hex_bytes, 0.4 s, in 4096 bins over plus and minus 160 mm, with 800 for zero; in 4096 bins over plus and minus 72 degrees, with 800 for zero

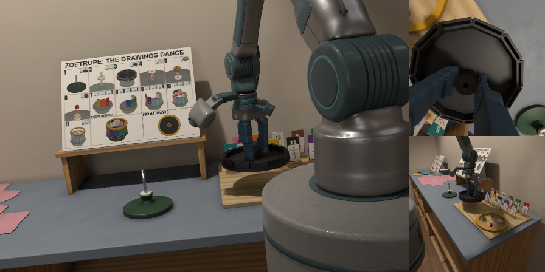R 87 363 1224, 0 100 -1, -81 0 -58, 33. Base. Camera 1213, -3 23 97, 99 11 0

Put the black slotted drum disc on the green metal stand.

631BA766F8048057D3B8E800800800
